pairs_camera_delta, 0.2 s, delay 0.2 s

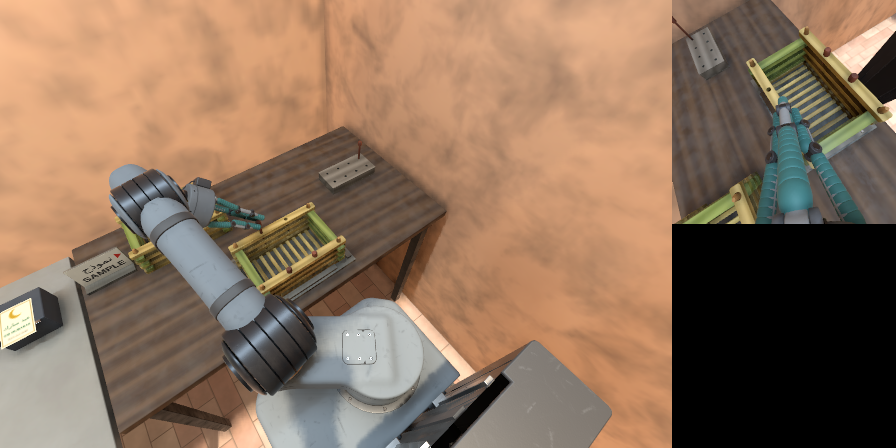R -224 -9 868, 73 20 65, 56 37 -74, 18. Base. Camera 861, 0 -59 -80

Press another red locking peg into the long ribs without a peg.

position x=+0 y=+19 z=+26 rotation rx=-0.4 ry=-0.3 rz=+0.2 grip=-18 | base forward=+0 left=+0 turn_left=+0.0
